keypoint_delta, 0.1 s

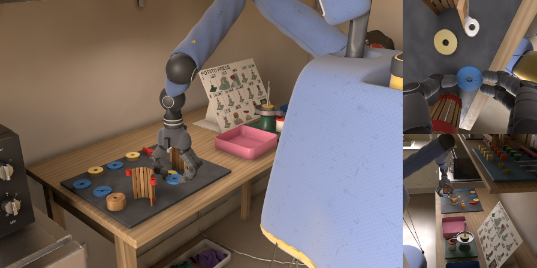R -85 586 1087, 0 100 0, 91 0 -41, 46, tips 0 -37 160, 15 32 160, -15 32 161. Base. Camera 645, 0 37 93, 100 0 0

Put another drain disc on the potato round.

R504470500513500494486500506t500506497i500496498m500496498 B500500500
